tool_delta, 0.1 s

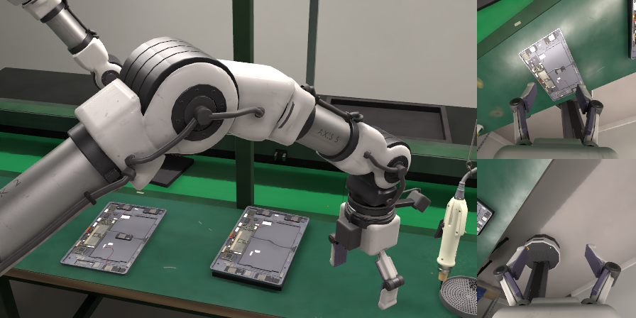R 176 575 627, 0 100 0, 50 0 -86, 96. L -277 630 1091, 1 100 -2, 70 -3 -71, 70. Camera 1574, -1 49 87, 100 2 0

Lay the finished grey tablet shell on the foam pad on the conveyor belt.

R500500500500500500500 L527541521498502491497
